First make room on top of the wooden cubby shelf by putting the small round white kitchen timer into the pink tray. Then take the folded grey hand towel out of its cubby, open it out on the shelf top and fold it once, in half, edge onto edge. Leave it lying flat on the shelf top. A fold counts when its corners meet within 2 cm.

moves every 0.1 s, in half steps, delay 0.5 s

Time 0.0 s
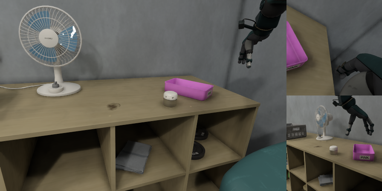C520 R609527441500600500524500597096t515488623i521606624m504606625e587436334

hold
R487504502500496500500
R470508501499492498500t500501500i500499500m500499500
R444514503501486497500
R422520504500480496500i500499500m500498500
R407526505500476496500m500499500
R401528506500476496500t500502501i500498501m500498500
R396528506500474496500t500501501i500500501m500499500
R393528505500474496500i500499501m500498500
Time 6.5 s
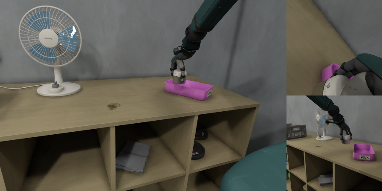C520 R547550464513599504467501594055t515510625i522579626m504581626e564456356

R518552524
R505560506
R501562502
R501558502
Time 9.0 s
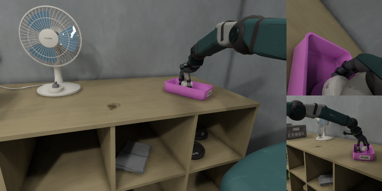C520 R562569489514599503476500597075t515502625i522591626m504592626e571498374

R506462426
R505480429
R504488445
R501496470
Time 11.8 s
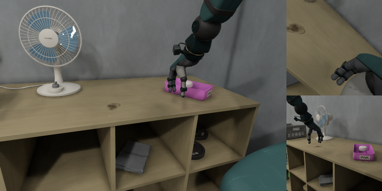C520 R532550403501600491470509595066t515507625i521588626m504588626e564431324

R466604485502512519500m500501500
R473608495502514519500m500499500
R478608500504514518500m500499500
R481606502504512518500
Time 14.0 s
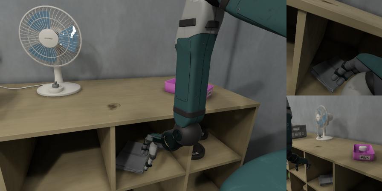C520 R508610384462592499490497599063t515508625i521586626m504586625e535475354

R501516502e505518496
hold
hold
hold
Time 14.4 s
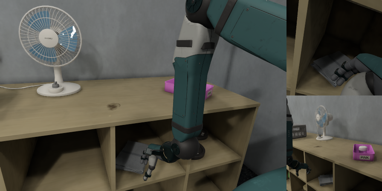C520 R508620384462592499490497599063t515508625i521586626m504586625e535486355

hold
R492508515503500501500
R483518535506500504500
R472528558509502505500
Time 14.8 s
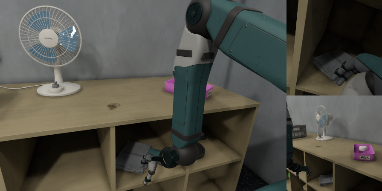C520 R508624385462592499490497599063t515508625i521586626m504586625e536490354

R466532572512502507500
R461538581513502509500
R461540584513502509500
R460540586515502508500
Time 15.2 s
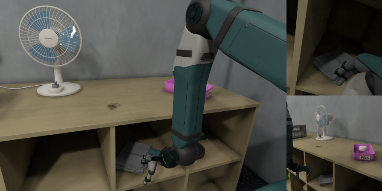C520 R507625386462592500490496599063t515508625i521586626m504586625e535491354

R460538588515502508500
R463540585515502508500
R467542578512502507500
R476546561509502505500
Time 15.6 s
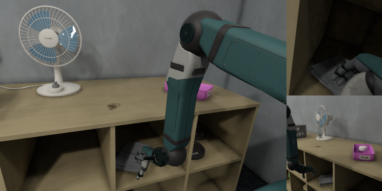C520 R500631399457590507492489599063t515508625i521586626m504586625e534501358

R487548542506502504500
R497544526
R502540517
R502536513
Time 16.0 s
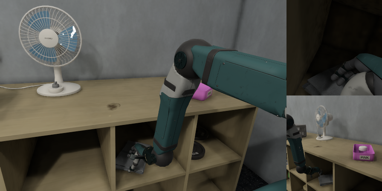C520 R491640417453587516494479598063t515508625i521586626m504586625e533517362

R503534510
R503520505
R503508501500500500500t499499500
R503508501
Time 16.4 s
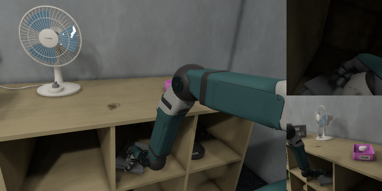C520 R488649427450585520495474597063t515508625i521586626m504586625e533531363

Rm500501500
R501504502t497498500
R503490505
R503474512500502500500t498501500i500498500m500498500
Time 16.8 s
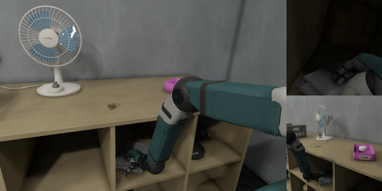C520 R488654429451584520496474597063t517508625i521586626m504586625e534537363

R502470521492504497500t500505500
R500480527481504494500t501511500i500495500m500497500
R500492531476506492500t500504500m500496500
R501500530476506492500t500502500i500498500m500498500
R502514521484504494500t500507499i500494499m500495499
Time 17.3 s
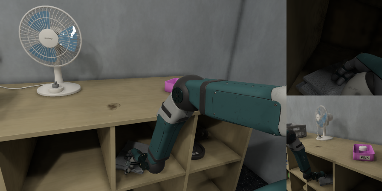C520 R488653430451585520496475597064t515507625i521586626m504586625e534537363

R503524510492502497500t500502500i500498500m500499500
R504520503t500498500i501500500m500499500
Rt500495500i500502500
Rt500495500
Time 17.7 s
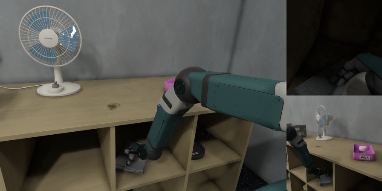C520 R488650435455589511499487599053t515514625i521581626m504583625e535532364

R502504499t499496500
Rt499502500i500496500m500496500
Rt500510499i500493500m500497500
R500502500503500501500t501522496i500487498m500494499
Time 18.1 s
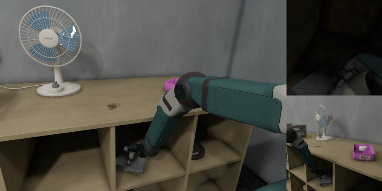C520 R488653437457590506500493600049t516516625i521579626m504580625e536535364

Rt502532491i500481495m500489497
R501502497t502527492i500483496m500488498
R502500499503500501500i499488497m500489498
R500500500t500508498i499491499
R500502500504500503500t500506499i500492499m500494500
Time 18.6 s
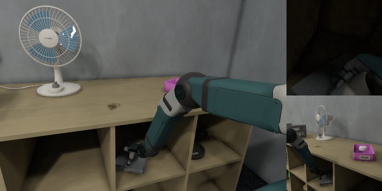C520 R488654437457590507500493600045t516517624i521576625m504578625e536535364

R499500498504500503500t500506499m500495500
R501500497505500502500t500506499m500495500
R500500500505500502500t500507498i499492498m500494499
R500502500m500494499
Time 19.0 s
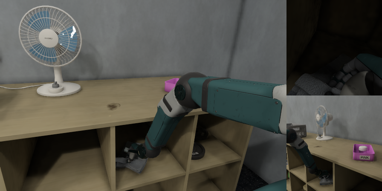C520 R488654437456589508500491600010t517541620i521563623m505568623e536535364

R500502500503500501500
Rt499506499i500494499
Rt500513496i500490497m500493498
R499502498t501516494i500488495m500492497
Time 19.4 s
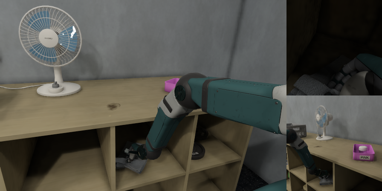C520 R488653437455589511500488599009t517540621i521561624m504566624e536536364

Rt501521490i499484493m500489496
Rt502522490i499483493
R500502500
Rt502522490m501490496
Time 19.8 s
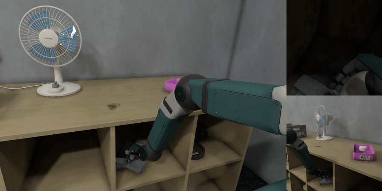C520 R488654437454588512500486599008t517539622i521560624m504564625e536536364

Ri499482493m501489496
Rt502523489
R500502500
Rm500489496
R501502497
R502490490t502524489i500481492
R503476479m500489495
R503462470500498500500
R504456467m501489495
R503460470500498500500
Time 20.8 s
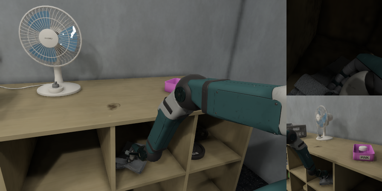C520 R488654437454588513500486599005t517540622i520559625m504562625e536536364

R501468475
R499482485
hold
hold
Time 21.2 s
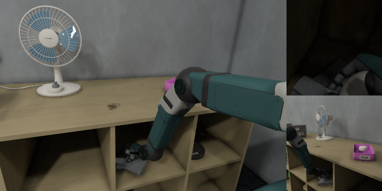C520 R489650433454588512499486599004t516541622i519559625m503561625e535530364

hold
hold
R508496480499498498500
R520492459497496495500
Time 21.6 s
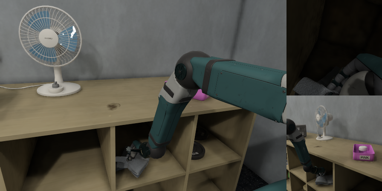C520 R490643428454588512498486599004t516541623i519559625m504561625e534521363

R530486439498494492500
R538486426497494490500
R541484420497494490500
R540484418497492490500
